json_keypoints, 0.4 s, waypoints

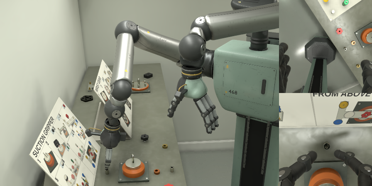R 549 -384 70, 9 -19 -98, -75 -66 6, 30, tips 0 -25 145, 23 101 131, 0 23 146, -23 101 131. L 487 -51 323, -1 0 -100, 0 -100 0, 126, tips 0 76 145, 23 -74 147, 0 -74 147, -23 -74 147. Base. Camera 1287 388 826, -71 -57 -41, -61 79 -5
{"right": {"points": [538.7, -361.7, 187.4, 568.1, -367.7, 68.5, 530.6, -400.8, 71.5], "thumb": [0.0, -24.6, 144.9], "index": [23.0, 100.9, 130.8], "middle": [0.0, 23.1, 146.2], "ring": [-23.0, 100.9, 130.7]}, "left": {"points": [487.6, -51.5, 442.9, 487.0, -124.5, 322.9, 486.8, 21.6, 323.0], "thumb": [0.0, 75.7, 144.9], "index": [23.0, -74.1, 146.5], "middle": [0.0, -74.1, 146.5], "ring": [-23.0, -74.1, 146.5]}, "base": [0.0, 0.0, 0.000]}

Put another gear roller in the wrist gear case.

{"right": {"points": [533.3, -364.3, 189.4, 563.3, -370.0, 70.7, 525.8, -403.1, 73.4], "thumb": [0.0, -25.0, 144.8], "index": [23.0, 103.2, 128.5], "middle": [0.0, 23.2, 146.1], "ring": [-23.0, 103.2, 128.5]}, "left": {"points": [480.6, -55.1, 445.9, 480.6, -127.8, 325.7, 480.6, 18.3, 326.1]}, "base": [15.1, 8.5, -0.032]}
